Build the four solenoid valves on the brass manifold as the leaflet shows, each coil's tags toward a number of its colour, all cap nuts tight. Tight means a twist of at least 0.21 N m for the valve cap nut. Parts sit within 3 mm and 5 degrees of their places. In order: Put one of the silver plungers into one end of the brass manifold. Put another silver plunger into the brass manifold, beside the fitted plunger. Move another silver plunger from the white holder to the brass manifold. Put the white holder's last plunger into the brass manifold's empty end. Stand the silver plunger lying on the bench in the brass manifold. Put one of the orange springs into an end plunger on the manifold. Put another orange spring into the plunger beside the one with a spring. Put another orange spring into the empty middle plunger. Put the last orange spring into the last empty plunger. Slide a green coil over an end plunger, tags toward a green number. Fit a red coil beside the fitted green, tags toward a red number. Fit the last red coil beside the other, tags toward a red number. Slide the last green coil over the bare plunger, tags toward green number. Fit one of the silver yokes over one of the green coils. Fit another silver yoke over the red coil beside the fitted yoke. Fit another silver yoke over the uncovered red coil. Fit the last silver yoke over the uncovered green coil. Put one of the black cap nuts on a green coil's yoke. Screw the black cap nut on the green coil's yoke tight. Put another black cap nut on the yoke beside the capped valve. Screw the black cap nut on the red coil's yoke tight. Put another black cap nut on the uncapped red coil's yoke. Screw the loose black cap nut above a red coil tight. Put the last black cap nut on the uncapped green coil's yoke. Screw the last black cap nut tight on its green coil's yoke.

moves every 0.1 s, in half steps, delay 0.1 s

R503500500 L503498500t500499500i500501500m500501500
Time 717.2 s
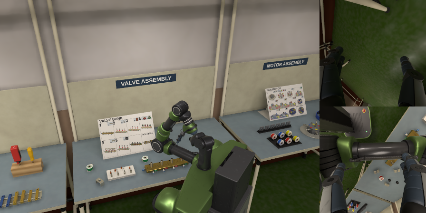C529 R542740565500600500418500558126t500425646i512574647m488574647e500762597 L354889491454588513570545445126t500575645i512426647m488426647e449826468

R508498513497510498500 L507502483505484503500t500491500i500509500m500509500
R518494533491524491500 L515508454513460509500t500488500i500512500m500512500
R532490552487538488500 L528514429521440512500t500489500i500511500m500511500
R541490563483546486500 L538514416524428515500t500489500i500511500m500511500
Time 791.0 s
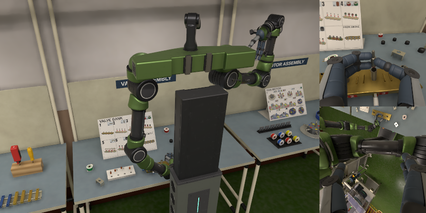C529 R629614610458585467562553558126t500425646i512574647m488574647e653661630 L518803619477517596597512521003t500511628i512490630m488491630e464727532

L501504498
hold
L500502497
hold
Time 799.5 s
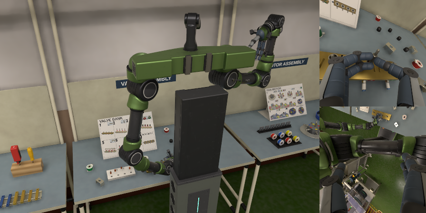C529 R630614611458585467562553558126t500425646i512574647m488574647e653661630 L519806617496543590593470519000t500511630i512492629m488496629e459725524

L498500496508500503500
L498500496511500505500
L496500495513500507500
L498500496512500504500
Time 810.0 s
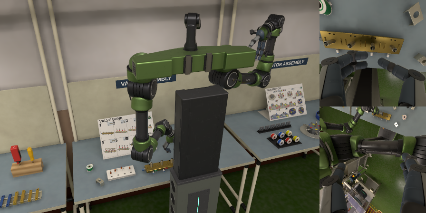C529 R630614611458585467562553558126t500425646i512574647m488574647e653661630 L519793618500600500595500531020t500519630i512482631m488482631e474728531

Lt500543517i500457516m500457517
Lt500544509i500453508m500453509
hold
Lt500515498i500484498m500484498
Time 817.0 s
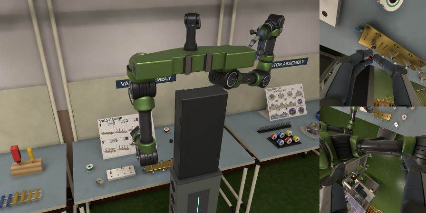C529 R630614611458585467562553558126t500425646i512574647m488574647e653661630 L483800605516597482573501568000t500509645i512491646m488494646e482726521

L498504499
L498502499
hold
hold
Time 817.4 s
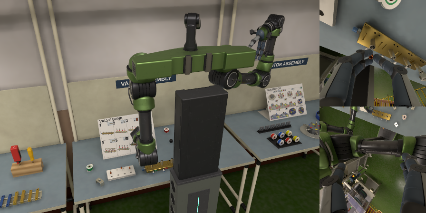C529 R630614611458585467562553558126t500425646i512574647m488574647e653661630 L484801605517597482573500568000t500509645i512491646m488494646e482727522

L495506504507500505500
L490514510509500509500
L493518510509500509500
L497516505
L500512500
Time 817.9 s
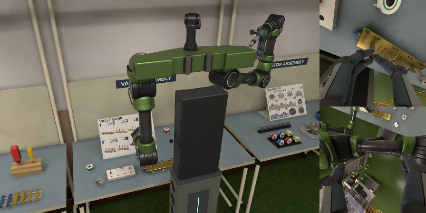C529 R630614611458585467562553558126t500425646i512574647m488574647e653661630 L483803607513598486573500568000t500509645i512491646m488494646e481726522

L500508497
L501504496
L499502494
L499502494
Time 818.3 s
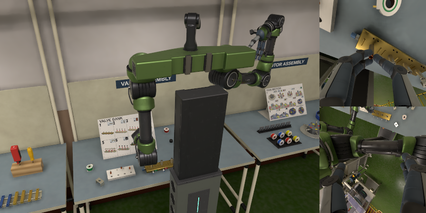C529 R630614611458585467562553558126t500425646i512574647m488574647e653661630 L483805607512598487573500568000t500509645i512491646m488494646e481726521

L500502497
L498502499
L497502500
L497502500503500502500
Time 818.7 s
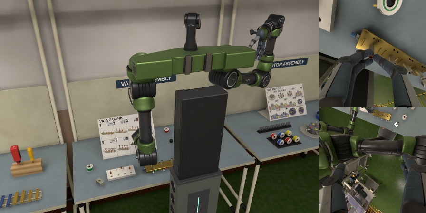C529 R630614611458585467562553558126t500425646i512574647m488574647e653661630 L483805607512598487573500568000t500509645i512491646m488494646e481726521

L497502500508500506500
L501502496512500511500
L502502494517500514500
L504502491518500516500
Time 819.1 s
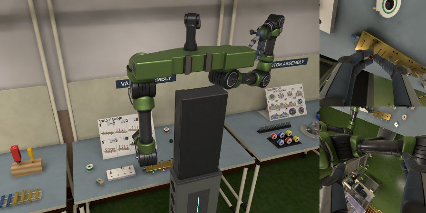C529 R630614611458585467562553558126t500425646i512574647m488574647e653661630 L483806607509599490573500568000t500509645i512491646m488494646e481726520

L503502492517500514500
L502502494510500510500
hold
hold
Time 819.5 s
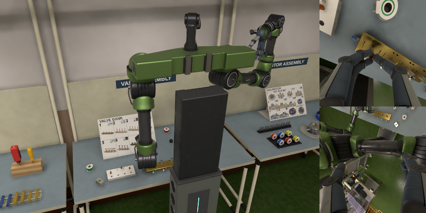C529 R630614611458585467562553558126t500425646i512574647m488574647e653661630 L483806607500600500573500568000t500509645i512491646m488494646e481724513

hold
hold
hold
Lt500499500m500501500
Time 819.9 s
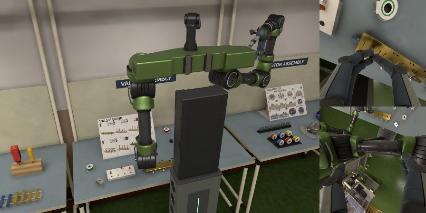C529 R630614611458585467562553558126t500425646i512574647m488574647e653661630 L483806607500600500573500568000t500509645i512491646m488494646e481724513

Lt500501500i500499500m500499500
Lt500502500i500498500m500497500
Lt500504500i500496500m500496500
Lt500505500i500494500m500494500
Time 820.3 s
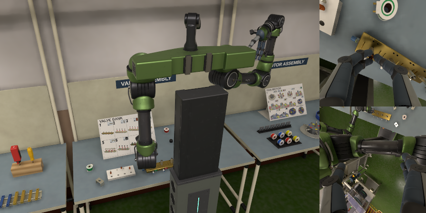C529 R630614611458585467562553558126t500425646i512574647m488574647e653661630 L483806607500600500573500568001t500511646i512491646m488493646e481724513

Lt500505500i500492501m500491501
Lm500491501
Li500499501m500492502
Lm500498501
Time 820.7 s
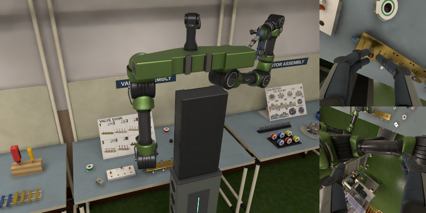C529 R630614611458585467562553558126t500425646i512574647m488574647e653661630 L483806607500600500573500568015t500516646i512484647m488484647e481724513

Lm500501500
hold
hold
L500490497
L495478497
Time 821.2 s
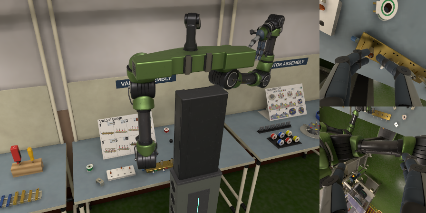C529 R630614611458585467562553558126t500425646i512574647m488574647e653661630 L483806607500600500573500568014t500516646i512485647m488485647e481724513

L474468491500498500500
L445464488500496500500
L407474478500494500500
L379486470500492500500i500499500
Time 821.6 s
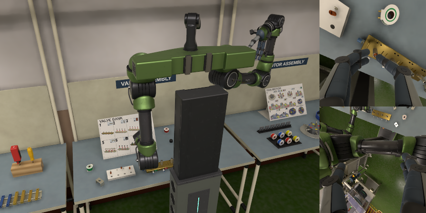C529 R630614611458585467562553558126t500425646i512574647m488574647e653661630 L477801606500600500572500569014t500516646i512485647m488485647e483724512

L362496466500492500500
L355498465500490500500
L354500467499490502500
L354502464499490502500
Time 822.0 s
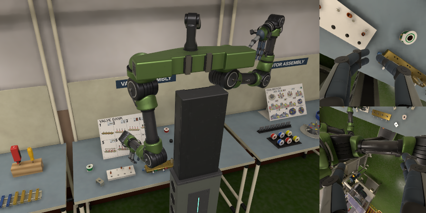C529 R630614611458585467562553558126t500425646i512574647m488574647e653661630 L454800600501600501568499573015t500516646i512484647m488485647e492725519

L355506465499490502500
L358508468499490502500
L364522470498490503500
L378540472498490503500
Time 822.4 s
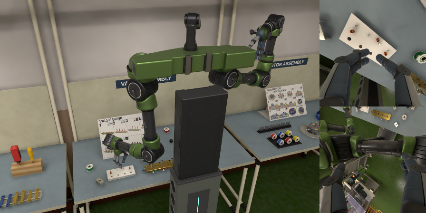C529 R630614611458585467562553558126t500425646i512574647m488574647e653661630 L426802594501600501563499578015t500516646i512484647m488485647e485728534

L411554476
L448558483499496502500
L477544491
L491524496
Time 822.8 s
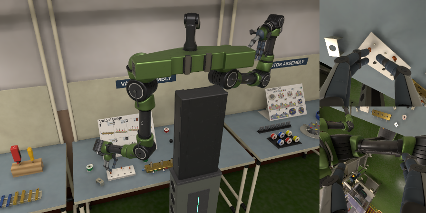C529 R630614611458585467562553558126t500425646i512574647m488574647e653661630 L414811591500600500560500580015t500516646i512484647m488485647e476728540

hold
hold
hold
hold
L497516498
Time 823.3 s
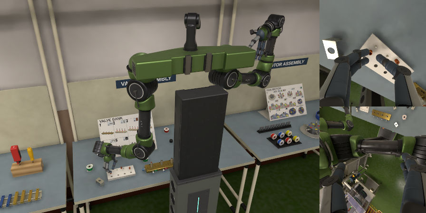C529 R630614611458585467562553558126t500425646i512574647m488574647e653661630 L414812591500600500560500580015t500516646i512484647m488485647e476728540

L495530497
L495528497
L497516498
hold
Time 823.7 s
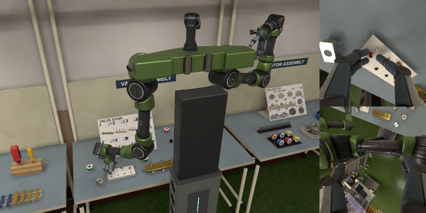C529 R630614611458585467562553558126t500425646i512574647m488574647e653661630 L413816591500600500560500580015t500516646i512484647m488485647e474728541

L500502497
hold
hold
Lt500494500i500506500m500505500
hold
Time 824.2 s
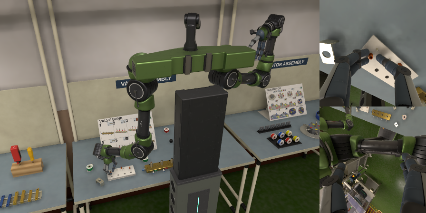C529 R630614611458585467562553558126t500425646i512574647m488574647e653661630 L413817591500600500560500580015t500516646i512484647m488485647e474728541

Lt500494500i500506500m500505500
Lt500494500i500506500m500505500
Lt500494500i500506500m500505500
Lt500499500m500506500
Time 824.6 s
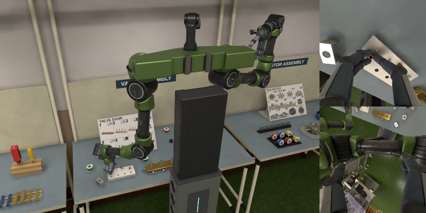C529 R630614611458585467562553558126t500425646i512574647m488574647e653661630 L413817591500600500560500580001t500509646i512491647m488491647e474728541

Lt500498499i500502499m500501499
hold
hold
hold
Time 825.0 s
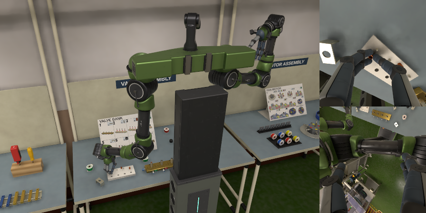C529 R630614611458585467562553558126t500425646i512574647m488574647e653661630 L413817591500600500560500580000t500508646i512492647m488492647e474728541

hold
L497486498
L500470497
L507442497500502497500
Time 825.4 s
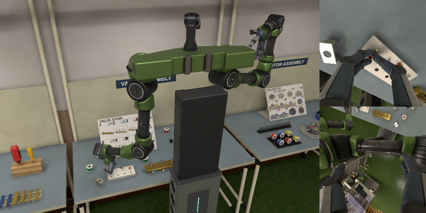C529 R630614611458585467562553558126t500425646i512574647m488574647e653661630 L413814591500600500560500580000t500508646i512492647m488491646e475728541

L522420501498506496500
L556414511495518494500
L595424521493532493500
L627448529493544493500
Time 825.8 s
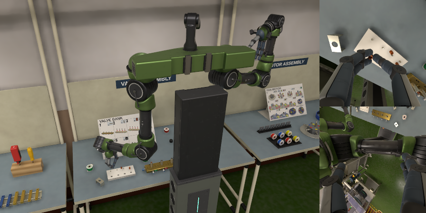C529 R630614611458585467562553558126t500425646i512574647m488574647e653661630 L419802592502600498565500576000t500508646i512492647m488491646e479728539

L644472532491554491500
L652490532490560490500
L652500532490564490500
L654502532489568492500
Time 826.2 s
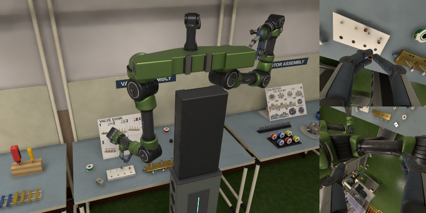C529 R630614611458585467562553558126t500425646i512574647m488574647e653661630 L445797598504600491586501551000t500508646i512492647m488491646e485728532

L656504530489570492500
L658502530489568495500
L658500530489562495500
L658498534488556496500
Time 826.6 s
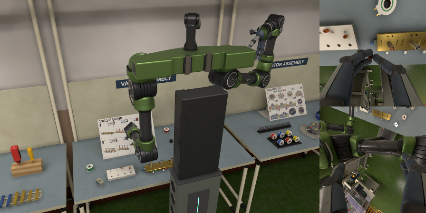C529 R630614611458585467562553558126t500425646i512574647m488574647e653661630 L475797605500598482600501507000t500508646i512492647m488491646e479728531

L650502534490548497500
L625510528492536497500
L590520518495526497500
L550520509
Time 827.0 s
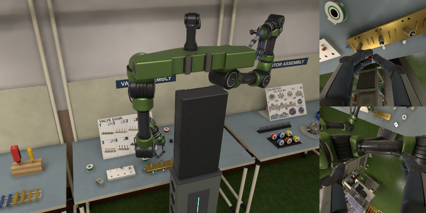C529 R630614611458585467562553558126t500425646i512574647m488574647e653661630 L496798610495597477599501484000t500508646i512492647m488491646e477728539

L520514502
hold
L500504497
hold
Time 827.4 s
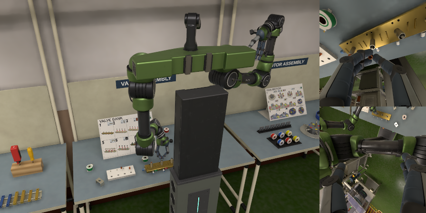C529 R630614611458585467562553558126t500425646i512574647m488574647e653661630 L501800611495597476598500480000t500508646i512492647m488491646e477728543

hold
hold
L502506504507500497500
L504514508514500498500
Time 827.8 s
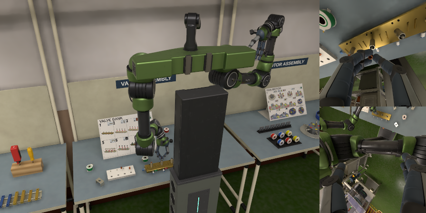C529 R630614611458585467562553558126t500425646i512574647m488574647e653661630 L501801611495597477598500480000t500508646i512492647m488491646e477728543

L503518507
L502514501
L500510500
L500508497
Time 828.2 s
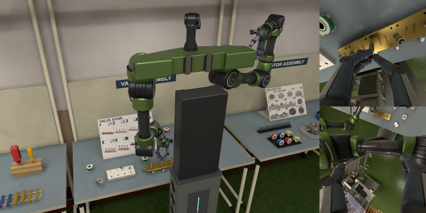C529 R630614611458585467562553558126t500425646i512574647m488574647e653661630 L502804612496598482598500480000t500508646i512492647m488491646e477728542

L500506497
L498504496
L498504496
hold
